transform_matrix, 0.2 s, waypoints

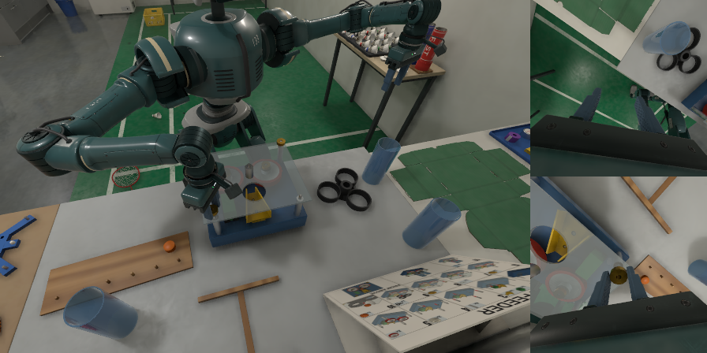R 393 -296 184, 0 0 -100, 52 -85 0, 29. L 417 412 292, 0 0 -100, -7 -100 0, 60. Base. Camera 730 -407 693, -50 42 -76, 64 77 1
right matrix: 0.855 0.519 0.002 0.393 0.519 -0.855 0.002 -0.296 0.003 0.000 -1.000 0.184; gripper: 0.029
left matrix: 0.997 -0.071 0.000 0.417 -0.071 -0.997 -0.001 0.412 0.000 0.001 -1.000 0.292; gripper: 0.060
base: 0.000 0.000 0.000

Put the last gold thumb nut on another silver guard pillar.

right matrix: 0.855 0.519 0.003 0.393 0.519 -0.855 0.001 -0.296 0.003 0.001 -1.000 0.182; gripper: 0.023
left matrix: 0.997 -0.072 0.000 0.417 -0.072 -0.997 -0.001 0.412 0.000 0.001 -1.000 0.292
